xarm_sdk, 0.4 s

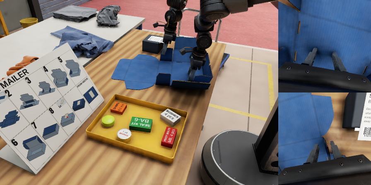R 619 -151 68, 18 1 -98, 5 -100 0, 38. L 457 13 16, 17 1 -98, 5 -100 0, 50. Base. Camera 526 1025 635, 16 -78 -60, -98 -20 0
right.set_servo_cartesian([619.4, -151.4, 67.7, 179.9, -10.4, 3.0])
right.set_gripper_position(292)
left.set_servo_cartesian([457.0, 12.6, 16.3, -180.0, -10.0, 3.0])
left.set_gripper_position(389)
base.move(0.0, 0.0, 0.0)

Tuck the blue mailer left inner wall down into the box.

right.set_servo_cartesian([619.7, -151.7, 66.8, 179.9, -10.2, 3.0])
right.set_gripper_position(246)
left.set_servo_cartesian([457.1, 12.5, 10.3, -180.0, -9.9, 3.0])
left.set_gripper_position(390)
